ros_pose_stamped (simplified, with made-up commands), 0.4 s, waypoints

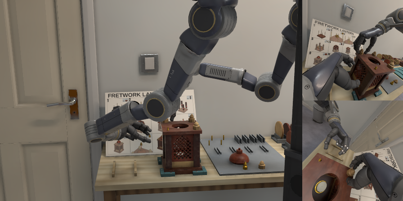R 540 51 188, 0 -1 -100, 63 78 -1, 34, tips 15 22 124, 23 71 125, 6 72 125, -10 40 64, -22 39 59. L 502 165 144, -35 -80 -49, -84 51 -22, 51, tips 15 -14 125, 24 -80 126, 6 -80 126, -10 -40 66, -21 -39 59. Base. Camera -661 887 581, 82 -53 -21, -54 -84 -3
right_pose: {position: {x: 0.5399, y: 0.0513, z: 0.1875}, orientation: {x: 0.331, y: 0.944, z: -0.004, w: 0.003}}
right_gripper: {position: 0.0342}
right_thumb: {thumb_x: 0.0148, thumb_y: 0.0219, thumb_z: 0.1241}
right_index: {index_x: 0.0233, index_y: 0.0707, index_z: 0.1252}
right_middle: {middle_x: 0.0062, middle_y: 0.0715, middle_z: 0.1249}
right_ring: {ring_x: -0.0101, ring_y: 0.0399, ring_z: 0.0644}
right_little: {little_x: -0.0217, little_y: 0.0394, little_z: 0.0593}
left_pose: {position: {x: 0.5016, y: 0.1653, z: 0.1440}, orientation: {x: 0.376, y: -0.777, z: 0.326, w: 0.385}}
left_gripper: {position: 0.0512}
left_thumb: {thumb_x: 0.0147, thumb_y: -0.0137, thumb_z: 0.1247}
left_index: {index_x: 0.0242, index_y: -0.0799, index_z: 0.1257}
left_middle: {middle_x: 0.0059, middle_y: -0.0800, middle_z: 0.1256}
left_ring: {ring_x: -0.0098, ring_y: -0.0404, ring_z: 0.0662}
left_little: {little_x: -0.0212, little_y: -0.0391, little_z: 0.0593}
base: {forward: 0.0000, left: 0.0000, turn_left: 0.000}

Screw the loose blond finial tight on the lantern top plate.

right_pose: {position: {x: 0.5414, y: 0.0507, z: 0.1875}, orientation: {x: -0.087, y: 0.996, z: -0.001, w: -0.002}}
right_gripper: {position: 0.0339}
right_thumb: {thumb_x: 0.0144, thumb_y: 0.0212, thumb_z: 0.1241}
right_index: {index_x: 0.0233, index_y: 0.0701, index_z: 0.1251}
right_middle: {middle_x: 0.0062, middle_y: 0.0716, middle_z: 0.1248}
right_ring: {ring_x: -0.0101, ring_y: 0.0400, ring_z: 0.0653}
right_little: {little_x: -0.0209, little_y: 0.0390, little_z: 0.0594}
left_pose: {position: {x: 0.5016, y: 0.1654, z: 0.1439}, orientation: {x: 0.376, y: -0.777, z: 0.326, w: 0.385}}
left_gripper: {position: 0.0514}
left_thumb: {thumb_x: 0.0146, thumb_y: -0.0139, thumb_z: 0.1248}
left_index: {index_x: 0.0242, index_y: -0.0801, index_z: 0.1257}
left_middle: {middle_x: 0.0058, middle_y: -0.0799, middle_z: 0.1256}
left_ring: {ring_x: -0.0099, ring_y: -0.0404, ring_z: 0.0662}
left_little: {little_x: -0.0210, little_y: -0.0390, little_z: 0.0594}
base: {forward: -0.0001, left: 0.0000, turn_left: 0.000}
